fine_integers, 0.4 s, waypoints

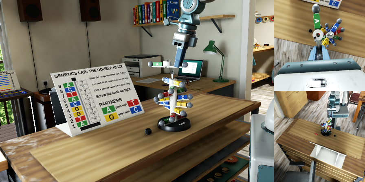R 436 -98 292, 26 -3 -96, -11 -99 0, 17. Camera 182 803 401, 43 -88 -22, -90 -43 -6
43570,-9786,29183,30953,-1641,4191,1691

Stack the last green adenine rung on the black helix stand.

43059,-14670,28474,30949,-1659,4204,25
